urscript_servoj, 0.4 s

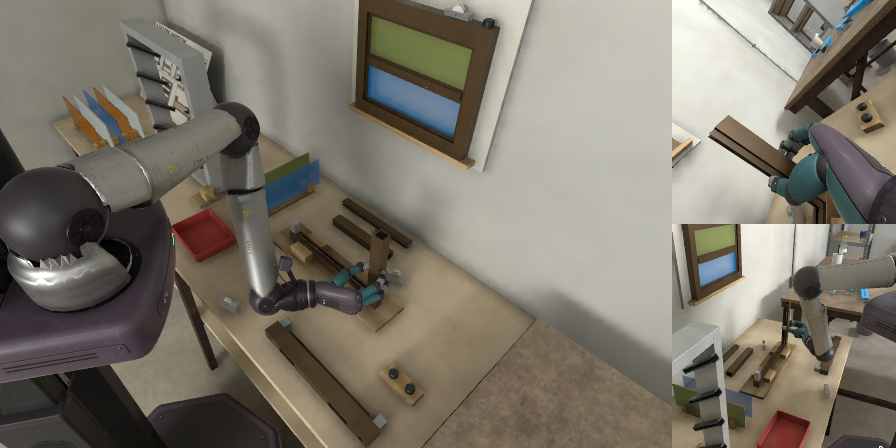R joints -53 101 -17 97 59 -85 114, 523 134 132, 86 50 1, 50 -86 1, 27, tips 18 25 124, 24 66 125, 6 66 125, -10 43 56, -22 42 51. Torso joints 821. Camera 315 -446 845, 15 72 -68, 98 -20 0
servoj([-0.9177, 1.7573, -0.3030, 1.6986, 1.0320, -1.4858, 1.9970])
rq_move(185)
set_thumb([0.018, 0.025, 0.124])
set_index([0.024, 0.066, 0.125])
set_middle([0.006, 0.066, 0.125])
set_ring([-0.010, 0.043, 0.056])
set_little([-0.022, 0.042, 0.051])
set_torso([0.821])

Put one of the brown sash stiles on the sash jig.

servoj([-0.9183, 1.7633, -0.3045, 1.6962, 1.0320, -1.4874, 1.9949])
rq_move(136)
set_thumb([0.018, 0.014, 0.124])
set_index([0.024, 0.078, 0.125])
set_middle([0.007, 0.078, 0.125])
set_ring([-0.010, 0.042, 0.058])
set_little([-0.021, 0.041, 0.052])
